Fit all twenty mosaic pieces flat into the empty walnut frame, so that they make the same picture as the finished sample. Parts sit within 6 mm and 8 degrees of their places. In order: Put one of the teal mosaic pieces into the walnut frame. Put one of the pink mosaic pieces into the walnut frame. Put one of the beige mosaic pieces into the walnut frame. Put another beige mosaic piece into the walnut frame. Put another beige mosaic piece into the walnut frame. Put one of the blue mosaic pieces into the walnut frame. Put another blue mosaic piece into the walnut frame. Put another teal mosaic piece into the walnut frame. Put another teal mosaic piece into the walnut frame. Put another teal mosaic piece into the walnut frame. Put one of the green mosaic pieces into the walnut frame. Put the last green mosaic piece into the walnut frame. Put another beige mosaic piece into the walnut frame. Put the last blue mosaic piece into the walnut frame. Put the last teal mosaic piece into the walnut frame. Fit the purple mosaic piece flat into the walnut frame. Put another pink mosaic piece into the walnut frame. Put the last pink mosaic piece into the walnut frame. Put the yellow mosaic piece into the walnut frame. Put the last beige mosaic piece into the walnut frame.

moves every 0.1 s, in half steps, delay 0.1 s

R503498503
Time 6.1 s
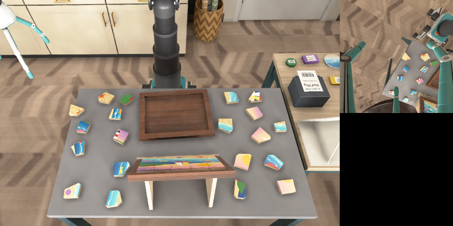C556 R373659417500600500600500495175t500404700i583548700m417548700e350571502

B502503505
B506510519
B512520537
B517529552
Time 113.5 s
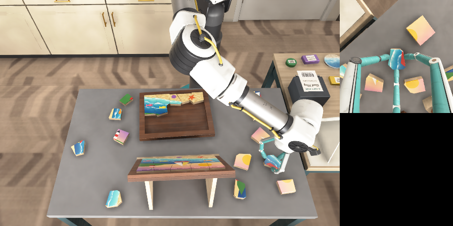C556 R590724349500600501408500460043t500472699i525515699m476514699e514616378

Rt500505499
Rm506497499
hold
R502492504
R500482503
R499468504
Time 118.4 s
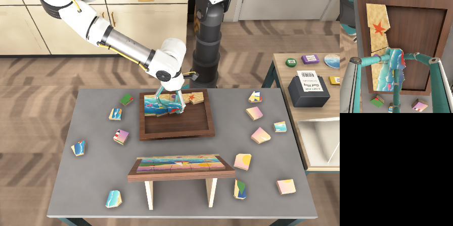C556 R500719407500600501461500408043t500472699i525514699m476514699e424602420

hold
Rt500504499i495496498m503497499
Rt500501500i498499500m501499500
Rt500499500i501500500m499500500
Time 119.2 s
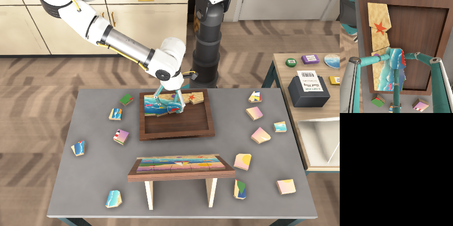C556 R500719407500600501461500408047t500470699i527516700m475515699e423602420

R500498503t500497500i501500500m497501500
Rm497501501
hold
Rm498501501
Rt500501500
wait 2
R502488504
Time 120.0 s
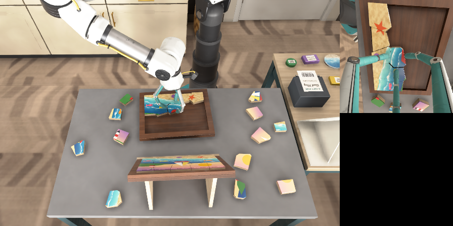C556 R500718407500600501461500408051t500469699i528516700m473515699e423602420

R499478501500502500500
R491470495500510500500m500501500e477500539
R478468485500518500500t500499500
R463474476500530500500
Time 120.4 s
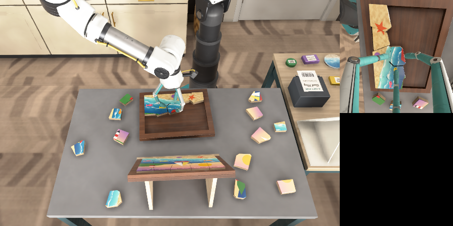C556 R499715407500600501458500409052t500469699i528516700m472516699e421602425

R450484469499538501500
R444492463499544501500
R442496462500544500500t500499501i501501500m499500500
R441496461500544500500e479502552
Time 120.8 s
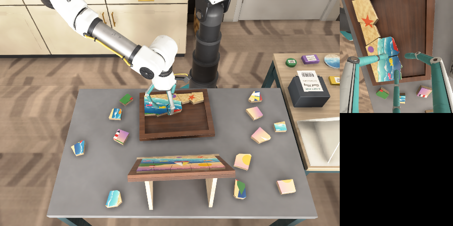C556 R489713400500600501436500423053t500467699i528516700m472517699e416602433

R440498462500544500500t500499500e482506549
R437498462499546501500
R437498465499546501500t500499500m499501500
R435498464499544501500
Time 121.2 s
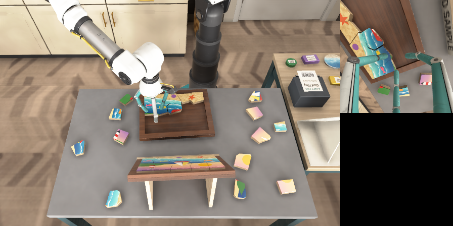C556 R479713393500600501419500441054t500466699i529517700m471517699e413602441

R437498465500544500500e491506533
R437498462500544500500
R437498462499544501500i501501500m499500500
R440498462499544501500
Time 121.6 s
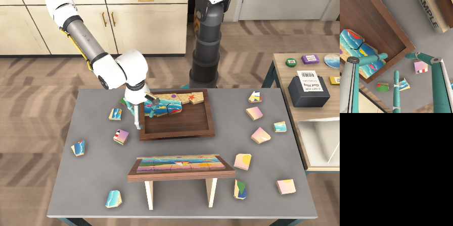C556 R466713385500600501405501468056t500466700i529517700m470517699e412603445

R442496462499544501500
R447496460500544500500e499506504
R448498459499544501500t500499500e500508500
R452498457499544501500
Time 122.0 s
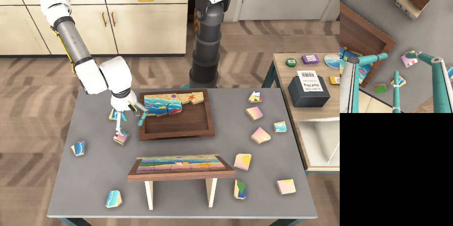C556 R457712379500600501400500491056t500466700i530518700m470517699e412604446

R455500455499544501500
R462498450499544501500
R466498449500546500500
R472498446500544500500
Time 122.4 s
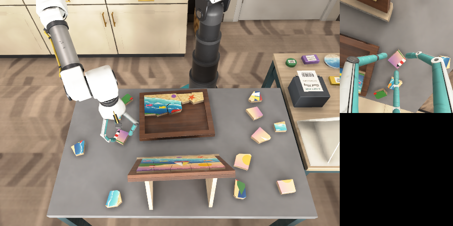C556 R449713370500600501402500518057t500465700i530518700m470517699e413603443

R472498443499544501500i501500500m499501500e513506460
R474496440499544501500
R474496437499544501500
R476494433499544501500
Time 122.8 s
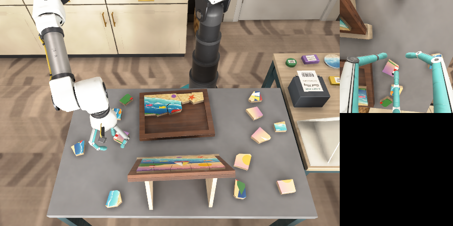C556 R444713360500600501410500544058t500465700i531518700m469518699e415604435

R477496431499544501500
R480498431499546501500
R483496431497546500500
R485496431497544500500
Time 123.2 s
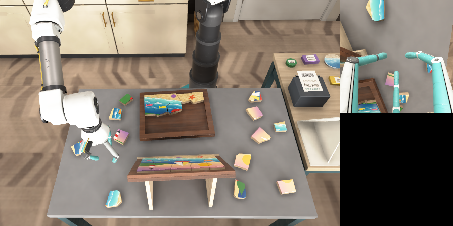C556 R440713347500600501426500567058t500465700i531518700m469518699e420603425

R488494434499544501500
R497496436500544500500
R508496439500544500500
R522496441499544501500
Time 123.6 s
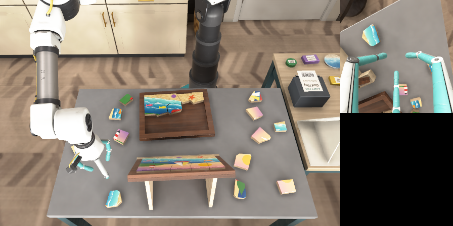C556 R439713335501600501447500585058t500465700i531518700m469518699e427603415

R535498442499544501500
R539502444499544501500
R538508442499544501500
R534518447499540501500
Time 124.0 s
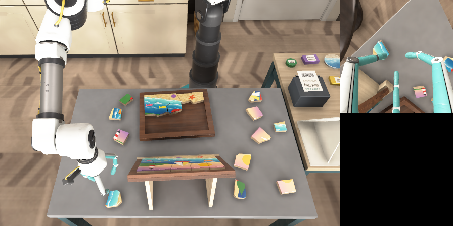C556 R444713324501600501471499596058t500465700i531518700m469518699e436603405

R530526454499536501500
R523526467499528501500
R518520478497520500500
R510508490
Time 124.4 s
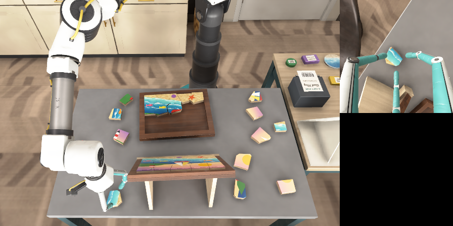C556 R450719315500600501493499600058t500465700i531518700m469518699e445607397

hold
hold
R503496506500500500500
hold
hold
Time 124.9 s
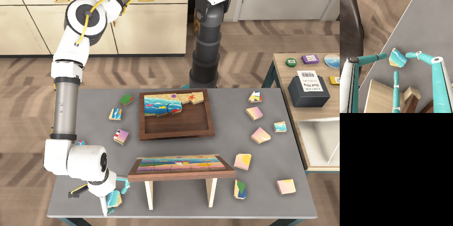C556 R450719314500600500495500600058t500465700i531518700m469518699e445607396

R500498506
R502502507
R502508507
R504512507
R503514506e518512487
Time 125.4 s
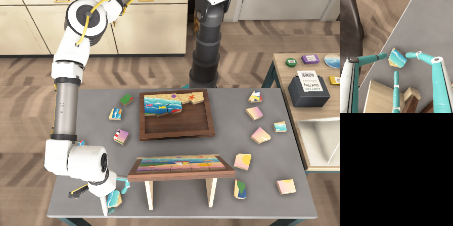C556 R450721315500600500495500600058t500465700i531518700m469518699e446608396

R503514506
R502508504
R500504506
hold
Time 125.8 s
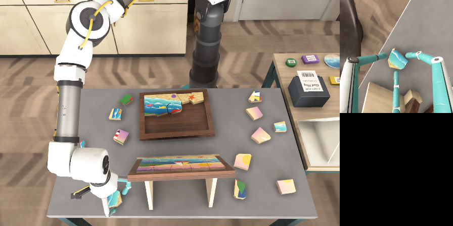C556 R450724315500600500495500600058t500465700i531518700m469518699e447608395

R500498506
hold
Rt500505500i495498500m504497500
hold
Rt500505500i495497500m504498500
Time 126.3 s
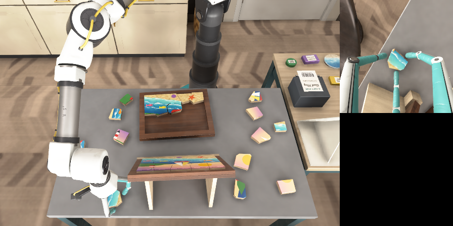C556 R450724315500600500495500600051t500469700i527516700m472516699e447609395

Rt500505500i496497500m504498500
Rt500501500i499499500m501500500
Rt500506498i493496498m507496498
Ri493496498m507496498
